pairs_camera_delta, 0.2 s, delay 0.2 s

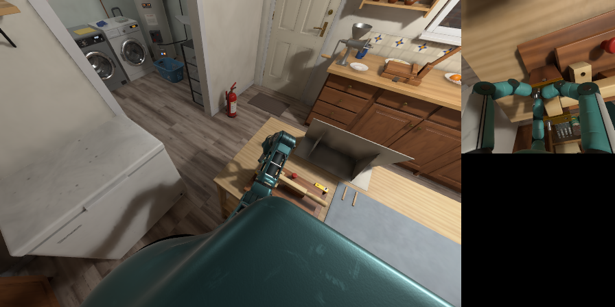R 193 35 798, 0 59 81, 8 80 -59, 19, tips 0 -21 137, 13 8 134, -15 9 136. Base. Head -53 54. Camera 791, 0 -59 -81

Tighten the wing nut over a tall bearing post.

position x=-3 y=-3 z=+1 rotation rx=+0.0 ry=+0.0 rz=+0.1 grip=+15 thumb thumb_x=+0 thumb_y=-4 thumb_z=+0 index index_x=+6 index_y=+4 index_z=+2 middle middle_x=-9 middle_y=+6 middle_z=+0 | base forward=+0 left=+0 turn_left=+0.0
